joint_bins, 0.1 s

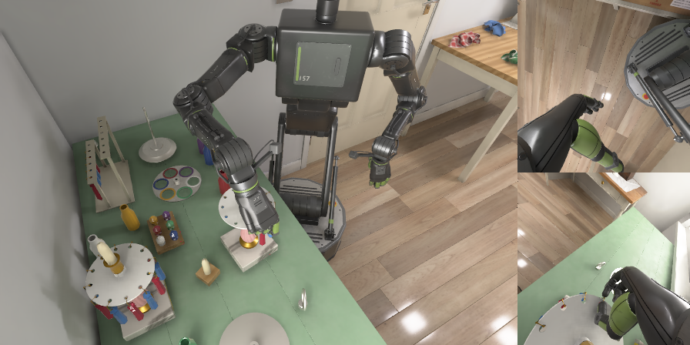R joints 77 28 -68 70 80 -77 -4, 585 -123 966, -21 -10 -97, 70 68 -22, 3, tips 18 33 107, 19 58 108, 7 45 63, -10 43 56, -22 42 51. L joints -32 31 -13 126 15 -103 33, 85 268 698, -78 7 -62, -62 -19 76, 96, tips 15 12 123, 21 -106 124, 4 -106 125, -13 -107 122, -28 -104 102. Torso joints 427. Base. Camera 1026 -65 1630, -68 -10 -73, -13 99 -1

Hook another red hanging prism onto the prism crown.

128 128 128 128 128 128 128 0 128 128 128 128 128 128 128 128 128 128 128 128 128 128 128 128 128 128 128 128 128 128 255 128 128 128 128 128 128 128 128 128 128 128 128 128 128 128 128 128 128 128
